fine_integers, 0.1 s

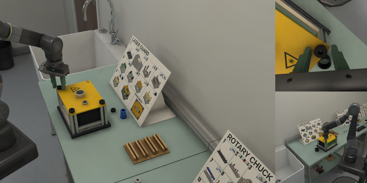R 389 -24 1026, 0 0 -100, -37 93 0, 40. Base. Camera -313 -1235 1923, 59 58 -57, 69 -72 -1
38913,-2378,102641,-5955,30833,64,3971,0,0,0

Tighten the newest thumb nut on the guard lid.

38934,-2392,102650,-6000,30820,23,3694,-1,-10,-1
